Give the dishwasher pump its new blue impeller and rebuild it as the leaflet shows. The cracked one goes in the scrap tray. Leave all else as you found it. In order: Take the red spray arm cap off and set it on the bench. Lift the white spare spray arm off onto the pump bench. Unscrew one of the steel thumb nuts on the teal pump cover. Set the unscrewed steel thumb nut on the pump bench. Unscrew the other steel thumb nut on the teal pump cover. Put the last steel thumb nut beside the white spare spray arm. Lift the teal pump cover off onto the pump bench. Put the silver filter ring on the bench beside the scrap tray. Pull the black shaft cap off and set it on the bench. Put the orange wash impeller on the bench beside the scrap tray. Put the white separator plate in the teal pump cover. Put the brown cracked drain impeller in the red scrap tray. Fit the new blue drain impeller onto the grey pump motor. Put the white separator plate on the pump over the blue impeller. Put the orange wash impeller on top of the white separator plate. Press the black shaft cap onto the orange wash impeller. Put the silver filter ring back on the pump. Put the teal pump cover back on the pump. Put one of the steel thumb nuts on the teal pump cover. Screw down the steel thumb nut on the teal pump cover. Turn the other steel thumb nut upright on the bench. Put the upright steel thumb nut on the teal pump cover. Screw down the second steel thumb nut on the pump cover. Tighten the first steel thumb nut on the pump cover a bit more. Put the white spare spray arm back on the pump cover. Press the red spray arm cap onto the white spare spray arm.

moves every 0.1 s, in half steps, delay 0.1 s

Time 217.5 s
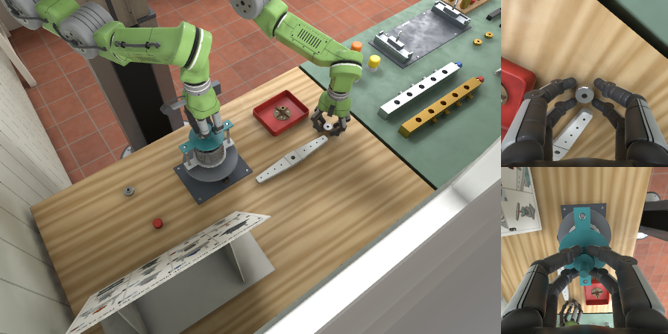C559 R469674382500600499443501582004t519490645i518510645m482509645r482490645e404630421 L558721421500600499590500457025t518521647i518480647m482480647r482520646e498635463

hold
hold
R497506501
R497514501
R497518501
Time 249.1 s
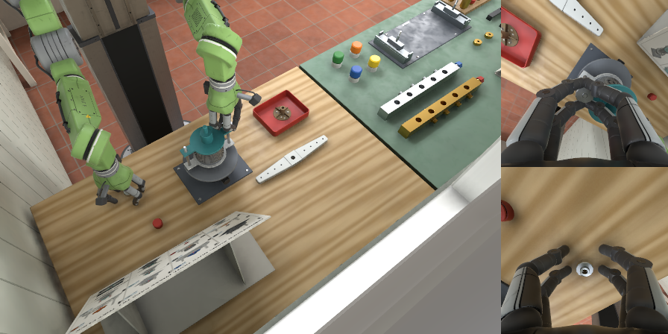C559 R409720360500600500400500508043t519471647i518529646m482530646r482471646e374650428 L482681392499600500444500417000t519503644i518495646m482497645r482506646e458626465

L499496502500622500500
Re501500498 L499496502500622500500e501500498
L499496502500614500500
L499496502498574499500
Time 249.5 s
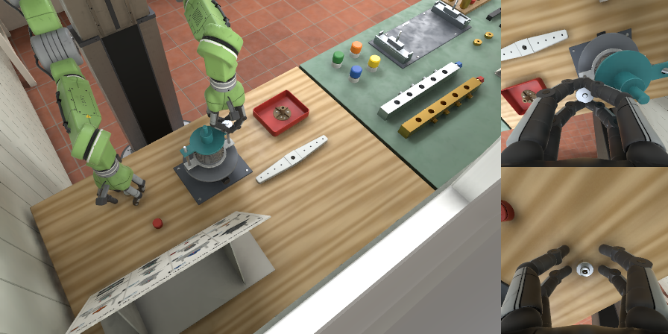C559 R409721360500600500400500508043t519471647i518529646m482530646r482471646e374651428 L483681392500600501401500490000t520503644i518495646m482497645r482506646e458625465

hold
L498496503500504500500
hold
hold
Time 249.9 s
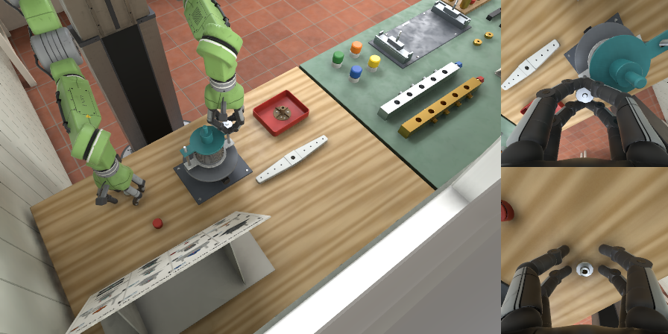C559 R409721360500600500400500508043t519471647i518529646m482530646r482471646e374651428 L483681391500600501400500502000t520503644i518495646m482497645r482506646e458625465

L498496503500498500500
L499496502500496500500t499497498i500512494m500510494r500488493
L499496502500494500500t499506501i500499499m500497499r500500498
L499496502500494500500t499512502i500490501m500488501r500509500
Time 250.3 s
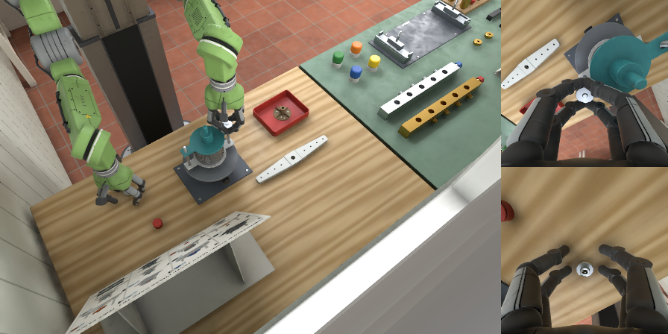C559 R409721360500600500400500508043t519471647i518529646m482530646r482471646e374651428 L483681392500600501400500499000t520505645i518494646m482496645r482507646e458625465

L499496502500492500500t499512502i500489501m500487501r500510501
L499496502498482499500t499511502i500489501m500487502r500511501
L499500502500444500500t499504501
L499502504500406500500t500501500i500498500m500498500r500502500
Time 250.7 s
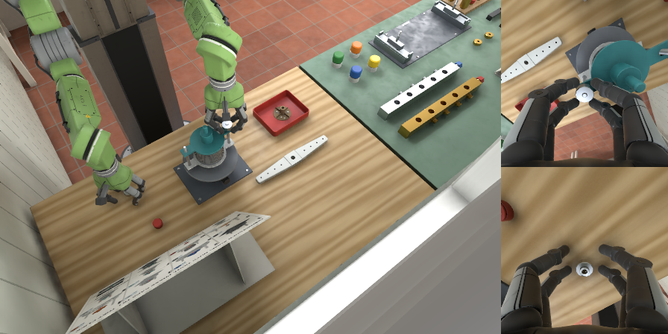C559 R409721360500600500400500508043t519471647i518529646m482530646r482471646e374651428 L483681392500600501402500480019t518518647i518483647m482482647r482518647e458626464

L501500503500386500500t500498500i500501500m500501500r500499500
L501500503500384500500m500502500
L501498503500382500500
L499498504500382500500
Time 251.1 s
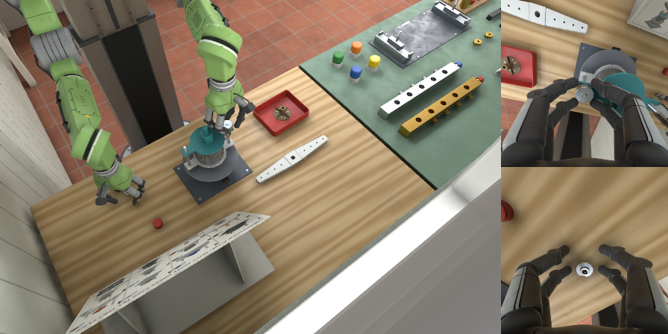C559 R409721360500600500400500508043t519471647i518529646m482530646r482471646e374651428 L482681392500600500450500413017t518516647i518484647m482483647r482517646e458630464

L498500503500382500500
L499500502500382500500
L499500502500382500500
L501498503500384500500
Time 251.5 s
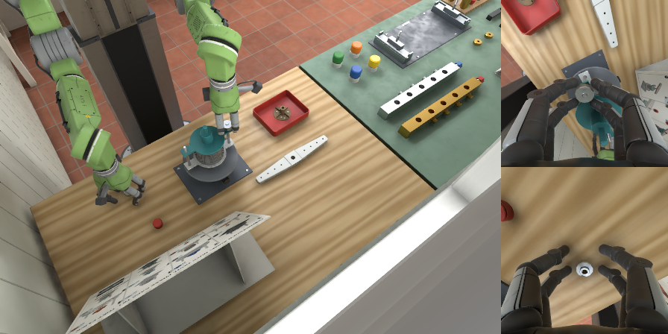C559 R409721360500600500400500508043t519471647i518529646m482530646r482471646e374651428 L482681392500600500524500403016t518516647i518484647m482483647r482517646e459634463

L501500503500382500500
L499498502500382500500
L499498502500382500500
L501498503500382500500
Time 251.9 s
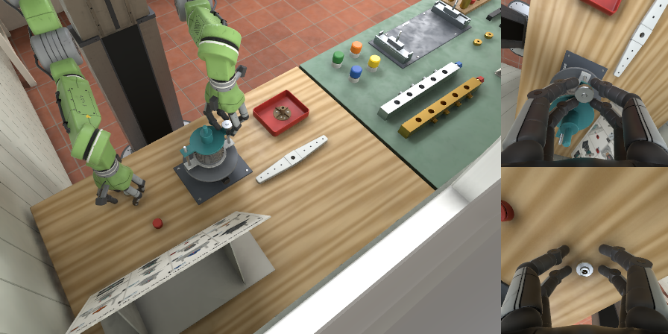C559 R409721360500600500400500508043t519471647i518529646m482530646r482471646e374651428 L481681391500600499594500465016t518516647i518484647m482483647r482517646e459639462

L501500503500384500500e502508497
L501500503500390500500
L498498503500430500500
L499498502500474500500
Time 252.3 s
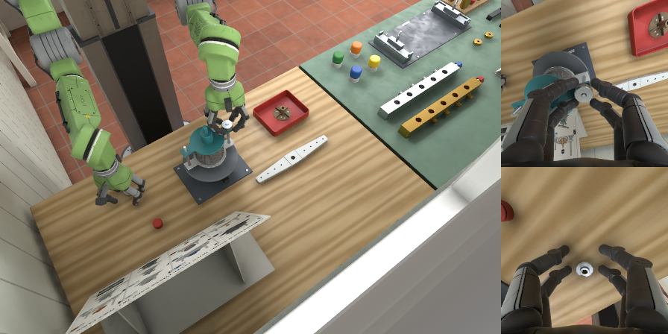C559 R409721360500600500400500508043t519471647i518529646m482530646r482471646e374650428 L481681391501600499593500536016t518516647i518484647m482483647r482517646e459641462

hold
hold
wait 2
L499500504
L499502504
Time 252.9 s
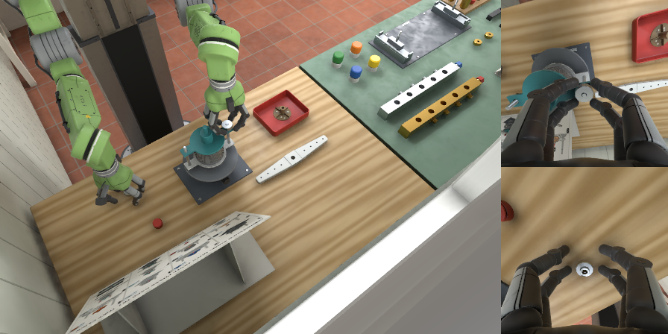C559 R409721360500600500400500508043t519471647i518529646m482530646r482471646e374650428 L481681391501600500593500537016t518516647i518484647m482483647r482517646e459641461

hold
hold
hold
L501498503500502500500t500494500i500505500m500505500r500495500
L501498503500504500500
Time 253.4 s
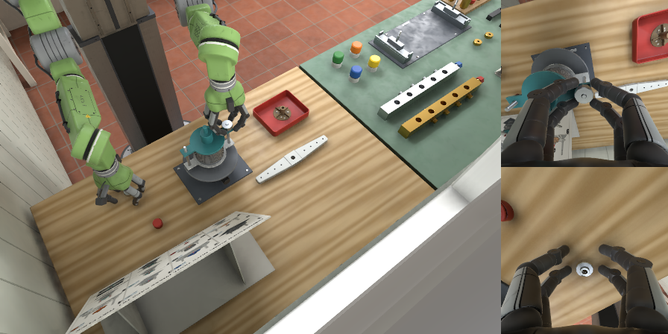C559 R409721360500600500400500508043t519471647i518529646m482530646r482471646e374650428 L481681391500600500593500537016t518516647i518484647m482483647r482517646e459641462

L501498503500504500500t500494500i500505500m500506500r500495500
L499500502500506500500t500494500i500505500m500506500r500495500
L501500503500508500500t500494500i500501500m500503500r500495500
L501500503500518500500t500498499i500503499m500503499r500498499
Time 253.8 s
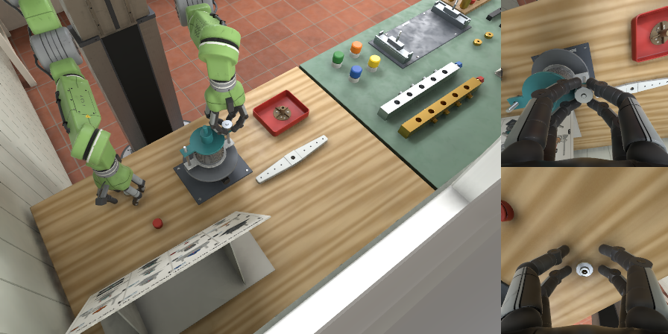C559 R409721360500600500400500508043t519471647i518529646m482530646r482471646e374650428 L481681391500600500594500534005t518509647i518488647m482488647r482512647e459641462

L501500503500554500500t500494496i500510495m500510495r500491495
L498500503500594500500t500491495i500517492m500516492r500486493
L498498503499612502500t500490495i500516493m500516492r500485493
L499496504499616502500t500490495i500515493m500515493r500486494
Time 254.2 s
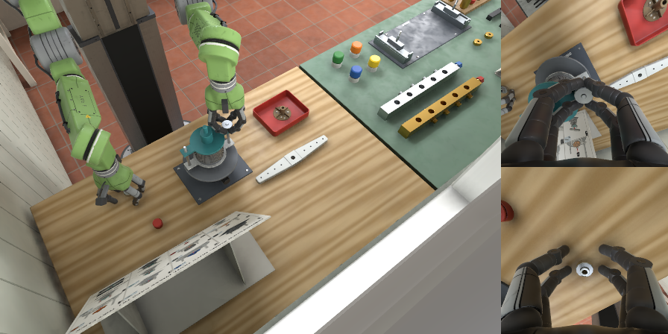C559 R409721359500600500400500508043t519471647i518529646m482530646r482471646e374650428 L481682391500600500599500486000t519504645i518493645m482494645r482507645e459639462

L501496503498618499500t499490495i500516493m500515493r500485493
L501494503498618499500t499490495i500516492m500516492r500484493
L499494504498616499500
L501496503498616499500i500516492r500484492
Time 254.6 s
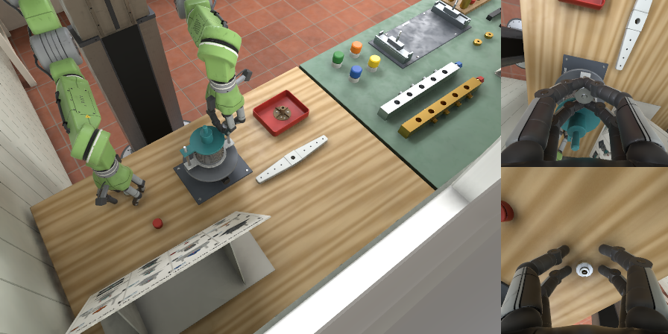C559 R409721360500600500400500508043t519471647i518529646m482530646r482471646e374650428 L481682392499600500554500416000t520503645i518494645m482496645r482506645e459635463

L501496503500616500500
L501494503500618500500
L501494503500618500500
L501496503498616499500
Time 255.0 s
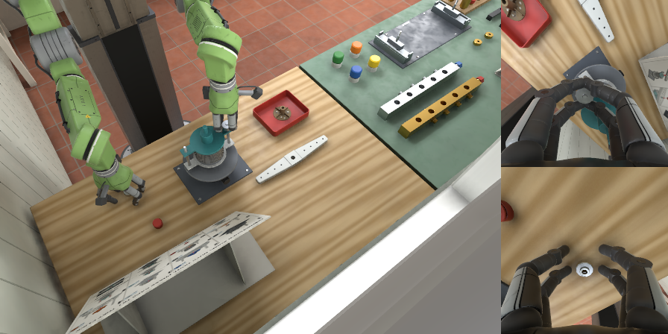C559 R409721360500600500400500508043t519471647i518529646m482530646r482471646e374650428 L482682392499600501472500404000t520503645i518494645m482496645r482506645e458631464

L501496503497616501500
Re501502498 L501494503499618502500e502472501
L501496503500618500500
L501496503500608500500
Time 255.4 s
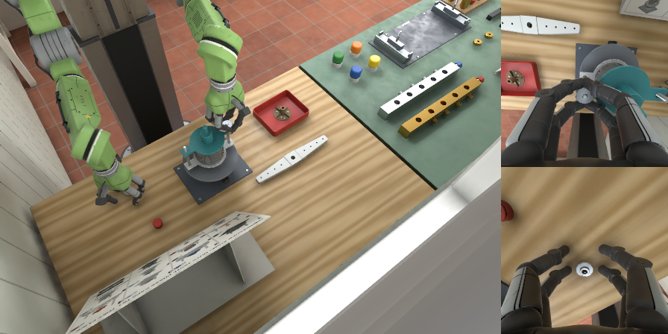C559 R409721360500600500400500508043t519471647i518529646m482530646r482471646e374651428 L483682392499600500414500449000t520503645i518494645m482496645r482506645e458628465

L501494503500570500500
hold
Lt499492496i500513494m500512494r500487494
Lt499494497i500510495m500509495r500490495
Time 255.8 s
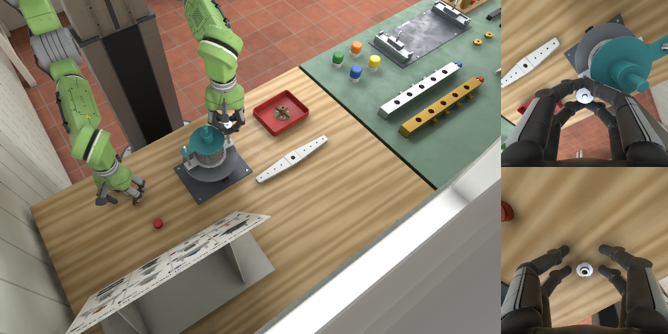C559 R409721360500600500400500508043t519471647i518529646m482530646r482471646e374651428 L483682392500600501400500498000t520503645i518494645m482496645r482506645e458625465

hold
Li500511495
Rt500506500i500495500m500495500r500505500 L499496504t499496498i500509496m500507496r500491496
R499500502t500512500i500489500m500489500r500511500 L499498504t499504500i500500499m500498499r500500499
Rt500512500i500488500m500489500r500512500 Lt499514501i500489501m500488501r500510501
Rt500506500i500495500m500490500r500505500 L499496504t499516502i500486502m500484502r500514502
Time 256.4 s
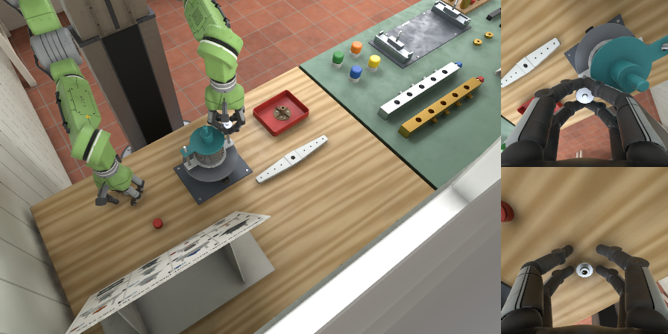C559 R409721359500600500400500508024t519481647i518521647m482522647r482478647e374651428 L483682392500600501400500498000t520508645i518492645m482493645r482508645e458625465

Rt500503500i500495500m500501500r500499500 L499494504t499515502i500485502m500484502r500514502
Rt500503499i500497499m500495499r500505499 L499496502i500491501m500491501r500508501
R501502503t500506497i500492497m500490496r500511496 L499484502t499502500i500497500m500497500r500503500e501502496
Rt500508496i500489495m500486495r500516495 L499464502e501498496
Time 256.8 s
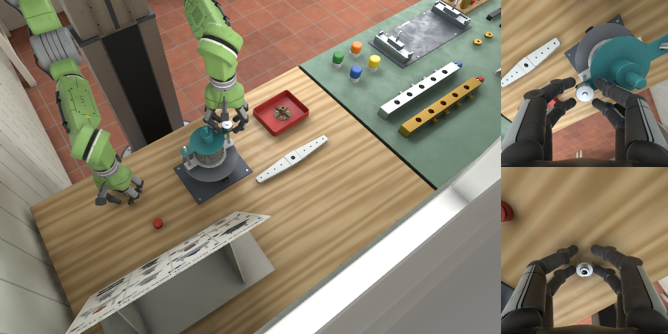C559 R409721360500600500400500508014t519486646i518516645m482521647r482479647e374651428 L483680392500600501400500498028t519522647i518478647m482479647r482521647e458625465

L512454501498488499500t500498500i500501500m500501500r500499500e506490492
R499500502t500503499i500495498 L536454501500464500500t500499500e516484487
R499498502 L559468502500442500500e528486481
R499494502 L574488502500426500500e534492480
